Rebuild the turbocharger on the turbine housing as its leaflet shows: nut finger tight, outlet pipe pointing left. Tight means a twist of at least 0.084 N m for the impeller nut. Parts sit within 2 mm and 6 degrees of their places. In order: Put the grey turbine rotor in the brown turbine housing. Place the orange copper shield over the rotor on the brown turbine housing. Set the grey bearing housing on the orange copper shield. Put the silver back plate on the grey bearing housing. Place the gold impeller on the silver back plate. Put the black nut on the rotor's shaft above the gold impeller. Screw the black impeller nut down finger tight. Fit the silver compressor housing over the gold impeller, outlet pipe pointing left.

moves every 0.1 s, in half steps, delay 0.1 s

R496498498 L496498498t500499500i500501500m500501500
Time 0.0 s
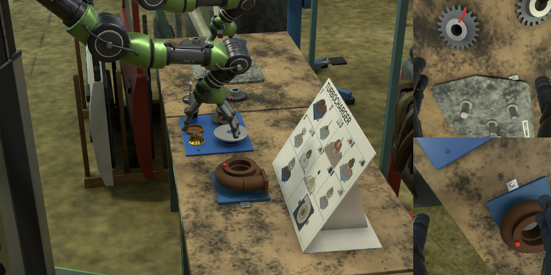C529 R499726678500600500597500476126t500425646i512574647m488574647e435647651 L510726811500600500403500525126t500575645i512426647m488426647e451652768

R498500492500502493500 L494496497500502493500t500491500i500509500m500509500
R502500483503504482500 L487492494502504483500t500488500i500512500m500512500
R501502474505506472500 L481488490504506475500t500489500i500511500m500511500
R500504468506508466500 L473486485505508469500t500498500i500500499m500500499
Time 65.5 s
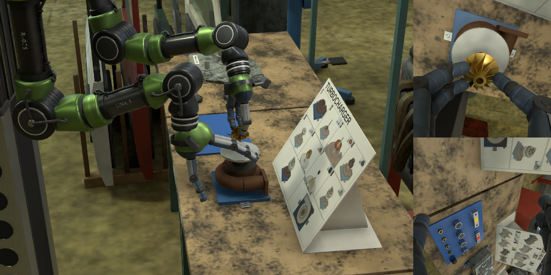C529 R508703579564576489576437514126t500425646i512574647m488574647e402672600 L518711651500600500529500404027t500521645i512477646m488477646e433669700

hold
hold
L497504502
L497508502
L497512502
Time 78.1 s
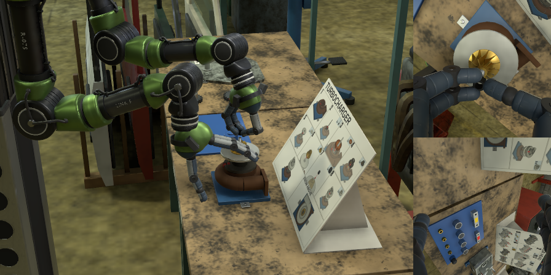C529 R508703579564576490576437514126t500425646i512574647m488574647e402672600 L518716651490599511569515429002t500510628i512491631m488491631e435668697

L497508502
L497510502
L497512502
L497512502
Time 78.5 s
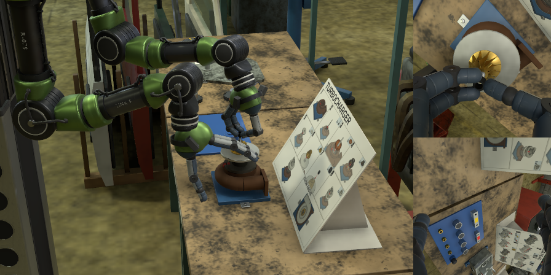C529 R508703579564576490576437514126t500425646i512574647m488574647e402672600 L518718651489599510570515430002t500510628i512491631m488491631e435668697

L497512502
L497512502
L497510502
L498508501
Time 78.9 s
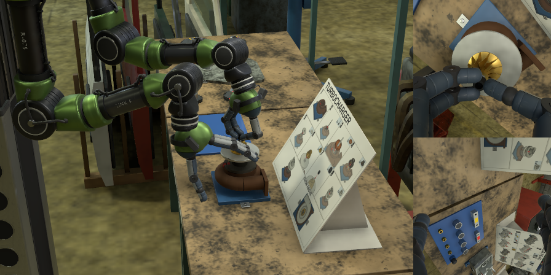C529 R508703579564576489576437514126t500425646i512574647m488574647e402672600 L518720651488599510570515430002t500510628i512491631m488491631e435668697

hold
L498498501
hold
hold
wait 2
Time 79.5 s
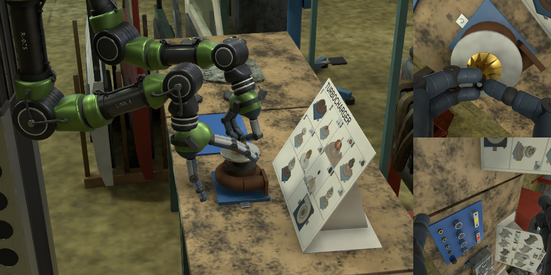C529 R508703579564576490576437514126t500425646i512574647m488574647e402672600 L518720651489599510570515430002t500510628i512491631m488491631e435668697

hold
L497498502500508500500
L497500502500518500500
L497500502500530500500
L497500502500540500500
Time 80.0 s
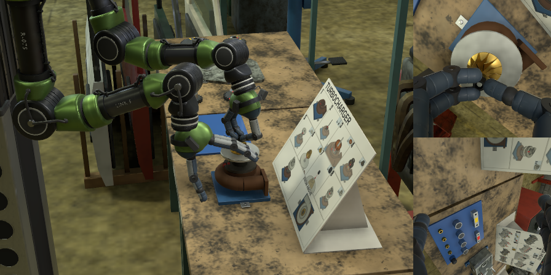C529 R508703579564576490576437514126t500425646i512574647m488574647e402672600 L518720651489599511566515426002t500510629i512491631m488491631e435668697

L497500502500546500500
L496500500500550500500
L496500500498550501500
L496500500498550501500
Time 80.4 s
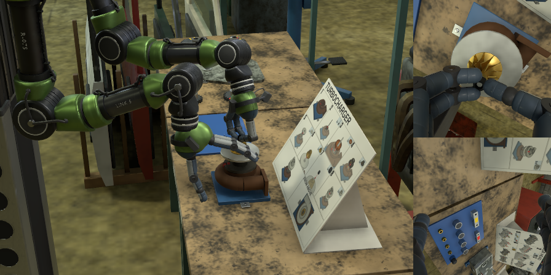C529 R508703579564576490576437514126t500425646i512574647m488574647e402672600 L518720651492599514545516412001t500510629i512491631m488492631e436667697

L497498502498550501500
L497498502500550500500
L497500502500550500500
L497500502499550498500
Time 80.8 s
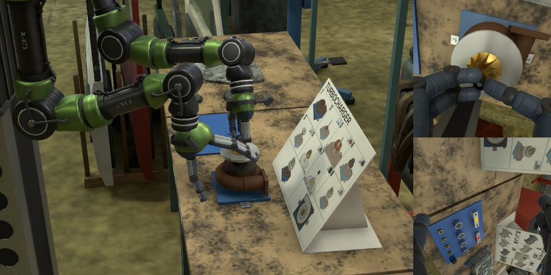C529 R508703579564576490576437514126t500425646i512574647m488574647e402672600 L517720651496599515520515403001t500510629i512491631m488492631e438667697

L497500502499550498500
L494500501500550500500
L494500501500550500500
L494500501500550500500
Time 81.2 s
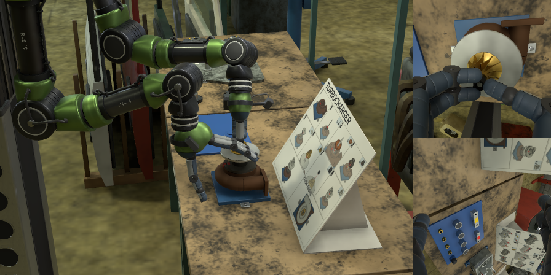C529 R508703579564576490576437514126t500425646i512574647m488574647e402672600 L517720651501599515492515402001t500510629i512491631m488492630e439666696

L496498500498550501500
L497498502500550500500
L497498502500550500500
L497498502500550500500
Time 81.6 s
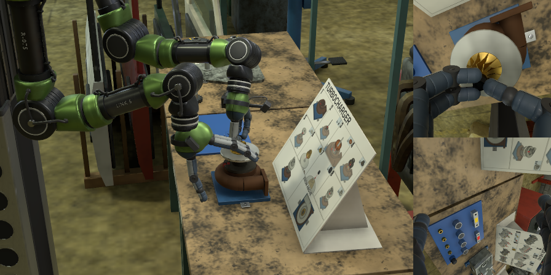C529 R508703579564576490576437514126t500425646i512574647m488574647e402672600 L517720651505599514465515407002t500510629i512491631m488492631e441665696

L497500502500550500500
L497500502501550502500
L497500502501550502500
L497500502501550502500
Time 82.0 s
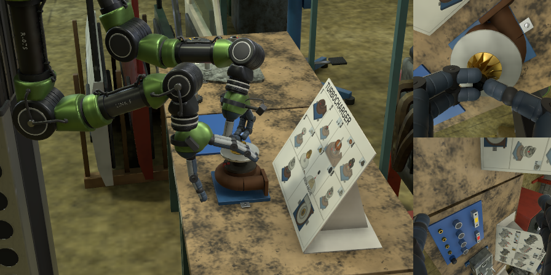C529 R508703579564576490576437514126t500425646i512574647m488574647e402672600 L517720652509599513441515421002t500510629i512491631m488492631e443664695

L497500502500550500500
L497500502500548500500
L497500502500534500500
hold
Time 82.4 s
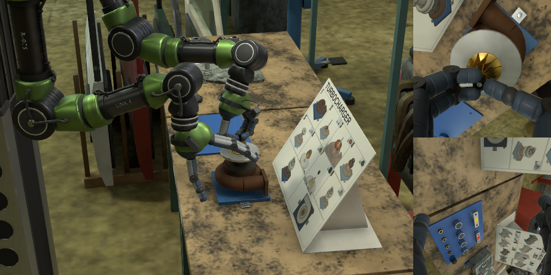C529 R508703579564576490576437514126t500425646i512574647m488574647e402672600 L516721652512599510422516440002t500510629i512491631m488492630e446663693

hold
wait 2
L497496502t500497499i500503499m500502499
L497492502t500499500i500501500m500501500
L497484502498498497500t500501500i500499500m500499500
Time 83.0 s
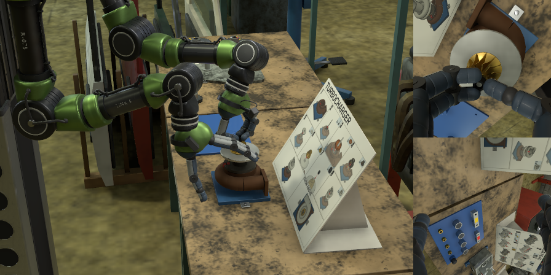C529 R508703579564576490576437514126t500425646i512574647m488574647e402672600 L516720652512599510419515444002t500510629i512491631m488491631e446663693

L497474502496496493500
L497466502494494490500t500502499i500499499m500498499
L497466502494494490500t500501500
L499474505494494494500t500507500i500493500m500493500
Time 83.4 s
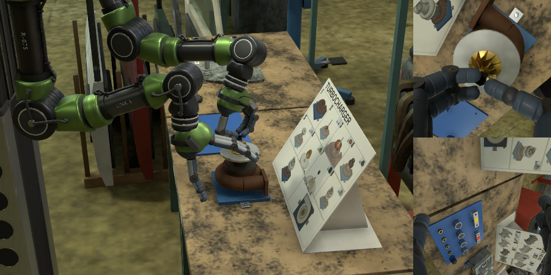C529 R508703579564576490576437514126t500425646i512574647m488574647e402672600 L516717652515599508420517442004t500511629i512490631m488490631e444664694

L502484508495492499500t500515501i500485500m500485500
L504492511495484503500t500522504i500478503m500478503
L505496516495472507500t500526515i500474514m500474514
L504496519496464509500t500527515i500477514m500477514
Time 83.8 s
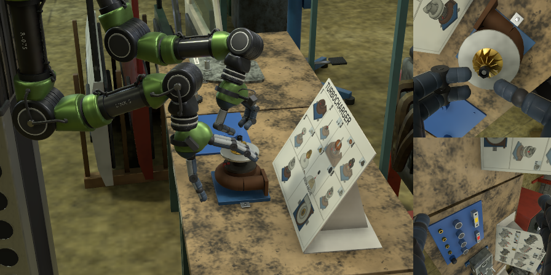C529 R508703579564576490576437514126t500425646i512574647m488574647e402672600 L517714653516598506423516438031t500525630i512477631m488477631e443665695

L504496523495458512500t500525511i500478510m500478510
L503496521494456510500t500517504i500485504m500485504
L505496520493456508500i500488502m500488502
L504496519493456508500
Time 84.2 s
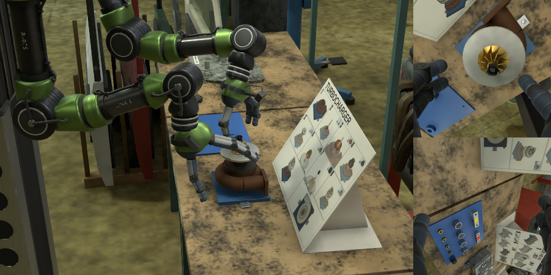C529 R508703579564576490576437514126t500425646i512574647m488574647e402672600 L517714655510599506435511425085t500554645i512451646m488451645e444665697

L502496520492456507500
L503496521491456508500
L503496521492458507500
L504500519491464505500
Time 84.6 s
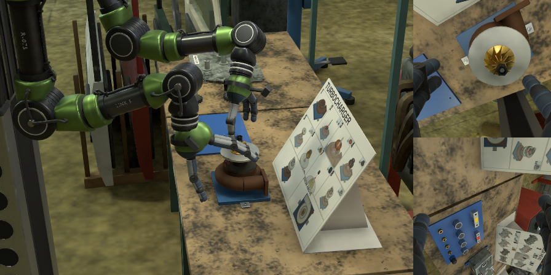C529 R508703579564576490576437514126t500425646i512574647m488574647e402672600 L518713658504600504458505409100t500559646i512442647m488442647e442666699

L503506512493470504500
L501516509
L500522504498490501500
L498522504
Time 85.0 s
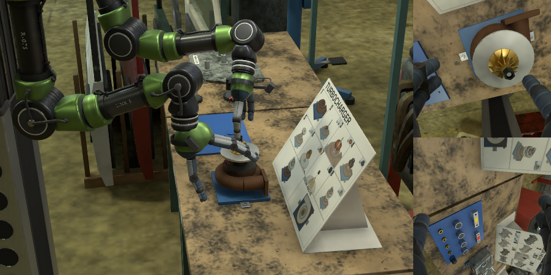C529 R508703579564576489576437514126t500425646i512574647m488574647e402672600 L519714660500600500475500403100t500559646i512442647m488442647e441666701

L498516501
hold
hold
hold
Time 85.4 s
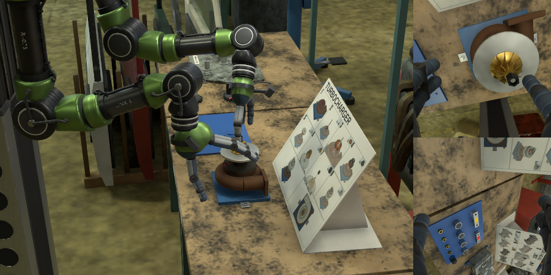C529 R508703579564576489576437514126t500425646i512574647m488574647e402672600 L519717661500600500477500403100t500559646i512442647m488442647e440666701

hold
L494500513500496500500
L489500525500494500500
L485500534500492500500
L485498534500492500500
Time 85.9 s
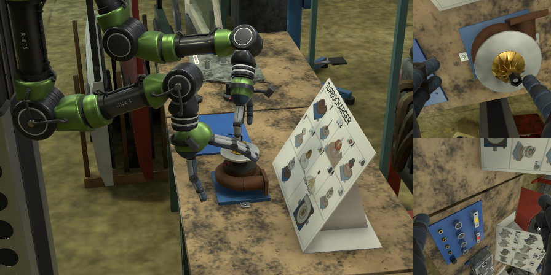C529 R508703579564576490576437514126t500425646i512574647m488574647e402672600 L519717662500600500478500402100t500559646i512442647m488442647e439667702

L491500536500492500500
L499498535500492500500t500498500
L514498529500492500500t500497500
L525498520502492499500t500495501
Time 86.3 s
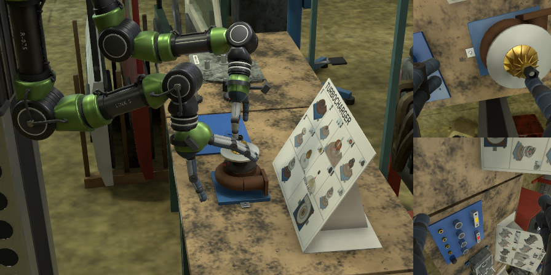C529 R507703579564576490576437514126t500425646i512574647m488574647e402672600 L517717667500600500482500402103t500563645i512442647m488442647e437668704

L532498503502492499500
L531498486501490497500
L519498473500490500500
L502498467499492498500
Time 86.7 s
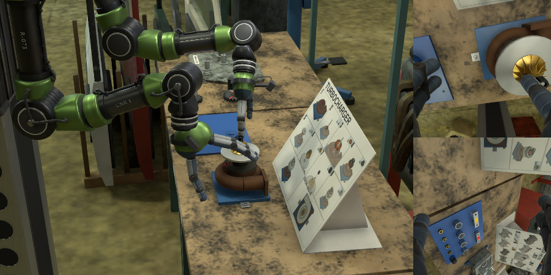C529 R508703579564576489576437514126t500425646i512574647m488574647e403672600 L521717669500600501486501401097t500557646i512442647m488442647e440667704

L481496472499492498500t500503499
L468498481499492498500t500504499
L463498496500492500500
L461500504t500504499
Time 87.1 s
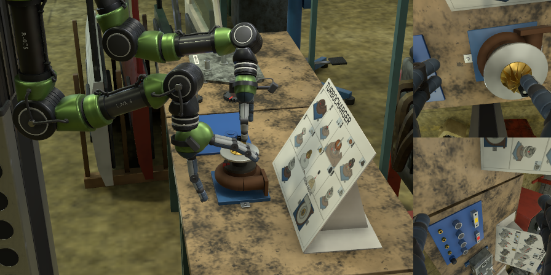C529 R508703579564576490576437514126t500425646i512574647m488574647e402672600 L521717664501600500491500400097t500557646i512442647m488442647e438667703

L464500514501494502500
L471500521500494500500
L483500531500494500500t500496501
L497500534500494500500t500495501
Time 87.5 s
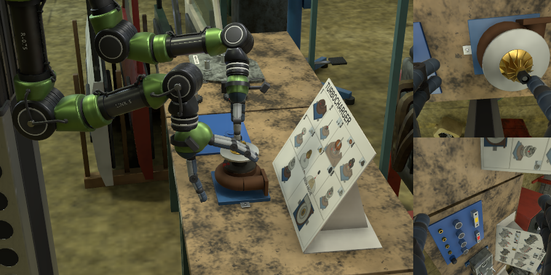C529 R508703578564576490576437514126t500425646i512574647m488574647e402672600 L516717665500600500495500400105t500564644i512442647m488442647e433669704

L513500530500492500500t500494502
L525498520500492500500t500493502
L533498504500490500500t500494502
L535498489
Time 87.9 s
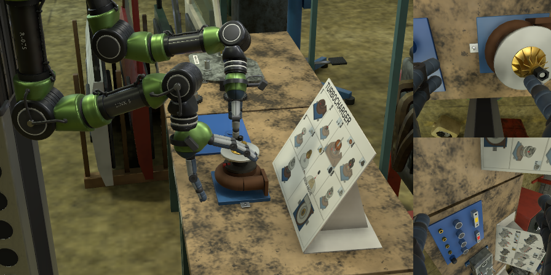C529 R507703579564576490576437514126t500425646i512574647m488574647e403672600 L515717669500600500498500400099t500559646i512442647m488442647e432669705

L520500475500490500500t500500499
L500500468500492500500t500502499
L482498473499492498500t500504499
L468498484500492500500t500505499
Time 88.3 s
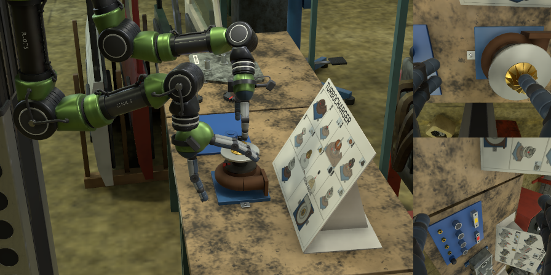C529 R508703579564576489576437514126t500425646i512574647m488574647e403672600 L520717667500600500503500400095t500554646i512442647m488442647e436668704

L465498495500492500500t500504499
L463500500500494500500t500504499
L464502509500494500500t500502500
L469500518500496500500
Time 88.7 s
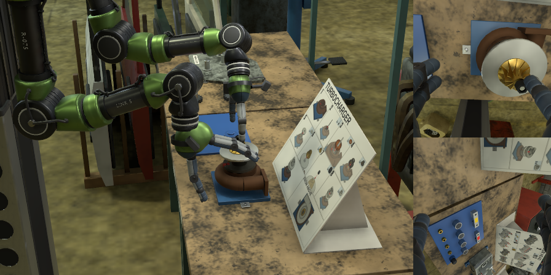C529 R508703579564576489576437514126t500425646i512574647m488574647e402672600 L517717664500600500508500400103t500562645i512442647m488442647e432669704

L479500528500494500500t500496501
L494500534500494500500t500494502
L511500531500492500500t500492502
L525498523500492500500t500491502
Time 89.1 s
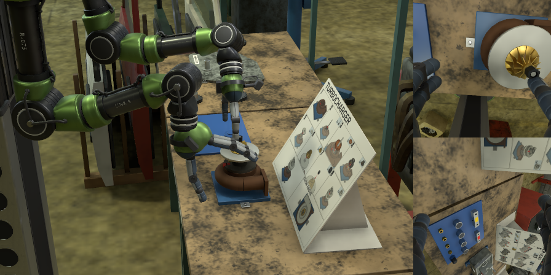C529 R507703578564576490576437514126t500425646i512574647m488574647e402672600 L512717667500600500511500401106t500565644i512442647m488442647e427670705

L535498505500490500500t500492501
L539498491501488497500t500492501
L530500476501486497500
L507502468t500501500
